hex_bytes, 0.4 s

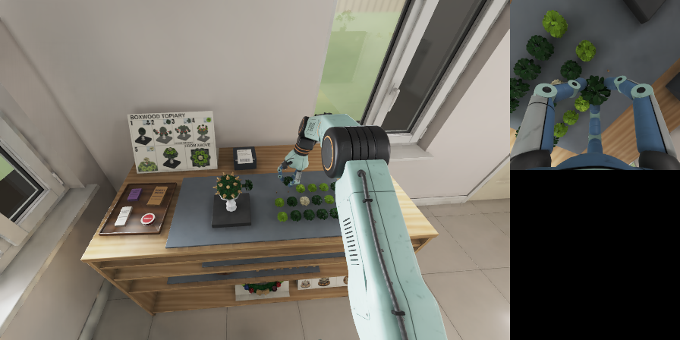R 144 627 629, -22 97 -7, -25 1 97, 32, tips 0 -23 146, 21 12 146, -22 13 146. Base. Head -20 42. Camera 1526, 0 67 74, 100 0 0

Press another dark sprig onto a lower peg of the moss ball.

9786EF7387A5B8180FE068008337DA7CD7DF7C682D7E07C7800800800800800
